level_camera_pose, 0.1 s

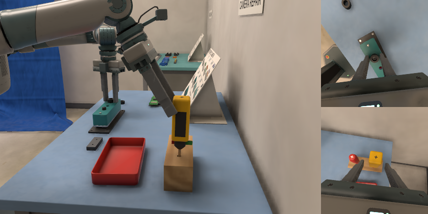R 26 196 649, 49 87 -4, -9 0 -100, 74. L -214 318 1150, 0 100 0, 91 0 -42, 39. Camera 402, 0 30 96, 100 0 0
R506549412549587496491500400074 L447579537500600500591500458039

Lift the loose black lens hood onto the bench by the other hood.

R513560412550587496491500400074 L447579537500600500549500413039
